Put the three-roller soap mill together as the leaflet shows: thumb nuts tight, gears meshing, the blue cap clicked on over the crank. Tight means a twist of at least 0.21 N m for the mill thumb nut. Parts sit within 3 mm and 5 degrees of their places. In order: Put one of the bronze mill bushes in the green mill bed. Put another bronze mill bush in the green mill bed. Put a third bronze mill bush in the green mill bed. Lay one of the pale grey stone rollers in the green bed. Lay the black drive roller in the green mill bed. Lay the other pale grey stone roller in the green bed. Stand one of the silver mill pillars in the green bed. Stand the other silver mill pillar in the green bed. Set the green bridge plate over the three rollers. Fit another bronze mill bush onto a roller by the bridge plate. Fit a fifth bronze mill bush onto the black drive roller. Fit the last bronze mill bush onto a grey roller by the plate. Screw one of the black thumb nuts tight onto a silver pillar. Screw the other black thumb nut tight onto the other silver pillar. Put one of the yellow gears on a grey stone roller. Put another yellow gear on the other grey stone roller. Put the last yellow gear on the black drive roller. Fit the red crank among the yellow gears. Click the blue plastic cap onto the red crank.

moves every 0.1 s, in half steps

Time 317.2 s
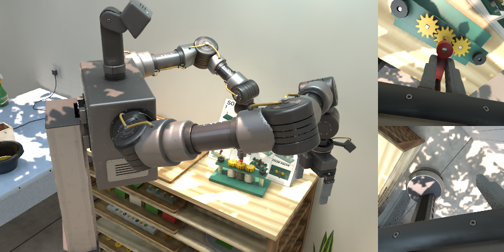C529 R587673463500600500529500404110e550596415 L559725586500600500598501479015e516623617

L500532500
L498520500
hold
hold
hold
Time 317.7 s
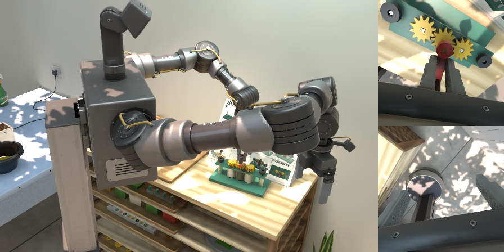C529 R587673463500600500529500404110e551596415 L559730586500600500597500475015e517626616

hold
hold
L500502500
L500506500
L500510500
L500510500
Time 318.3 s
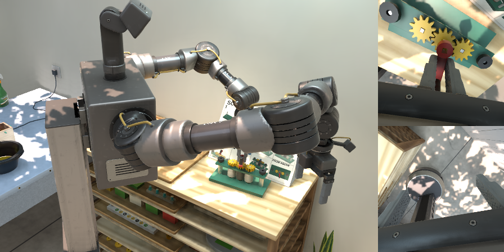C529 R587673463500600500529500404110e551596415 L559731586500600500597500475015e517627616

L498510500
L498510500
L498508500
L500506500
hold
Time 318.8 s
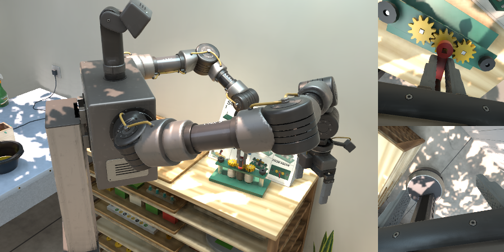C529 R587673463500600500529500404110e551596415 L559734586500600500597500475015e517629616

hold
L500502500
hold
L498504500
L500508500
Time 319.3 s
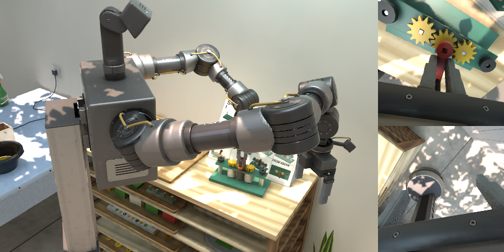C529 R587673463500600500529500404110e551596415 L559734586500600500597500475015e517629615

L500510500
L500510500
L498510500
L498512500
L500512500
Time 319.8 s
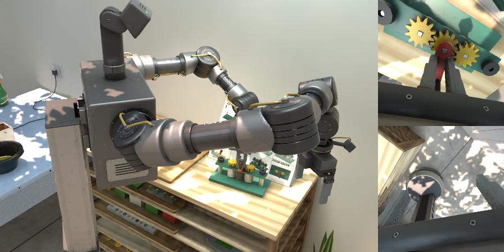C529 R587673463500600500529500404110e551596415 L559737586500600500597500475015e518631615

L500510500
L500506500
L500504500
hold
hold
hold
